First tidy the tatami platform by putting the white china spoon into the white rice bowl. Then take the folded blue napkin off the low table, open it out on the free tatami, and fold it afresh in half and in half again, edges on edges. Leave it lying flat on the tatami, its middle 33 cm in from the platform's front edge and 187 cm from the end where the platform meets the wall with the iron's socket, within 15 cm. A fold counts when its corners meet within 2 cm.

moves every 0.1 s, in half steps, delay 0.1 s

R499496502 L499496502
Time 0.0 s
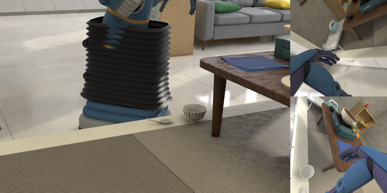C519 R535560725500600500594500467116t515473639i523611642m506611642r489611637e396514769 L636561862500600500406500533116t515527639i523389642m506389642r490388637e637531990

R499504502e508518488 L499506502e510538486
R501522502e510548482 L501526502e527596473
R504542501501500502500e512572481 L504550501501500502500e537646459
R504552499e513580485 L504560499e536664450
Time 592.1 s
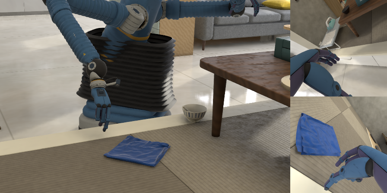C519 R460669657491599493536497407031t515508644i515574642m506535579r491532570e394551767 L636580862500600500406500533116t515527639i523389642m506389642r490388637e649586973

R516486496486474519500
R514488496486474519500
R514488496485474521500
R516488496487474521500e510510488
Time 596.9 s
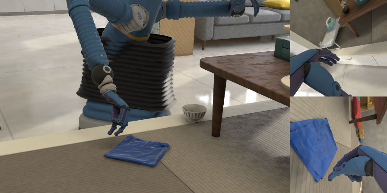C519 R473665632480586453591499458001t516529644i515556642m506535581r491531571e423540752 L636580862500600500406500533116t515527639i523389642m506389642r490388637e649586973

R491512474524524484500
R489516474524524484500
R487516473524522484500
R488516471524522484500
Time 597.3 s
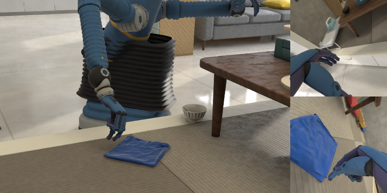C519 R471668627484595473582498443000t517530644i515556642m506535581r491531571e439539745 L636580862500600500406500533116t515527639i523389642m506389642r490388637e649586973

R488514471524524484500
R488514471524524484500
R489514474522522484500
R491512481516518488500
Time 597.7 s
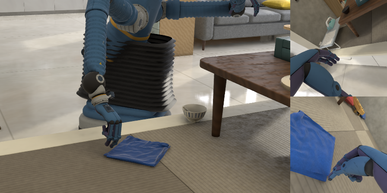C519 R469673622492599493572501430000t517530644i515556642m506535581r491531571e451547739 L637580862500600500406500533116t515527639i523389642m506389642r490388637e649586973

R493504489511512493500
hold
R499494502
hold
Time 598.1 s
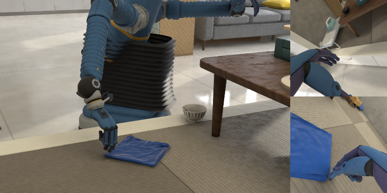C519 R468675619498600503565503424000t517530644i515556642m506535581r491531571e454553736 L636580862500600500406500533116t515527639i523389642m506389642r490388637e649586973

R499496502
hold
R499498502t499497499
R499502504502498501500
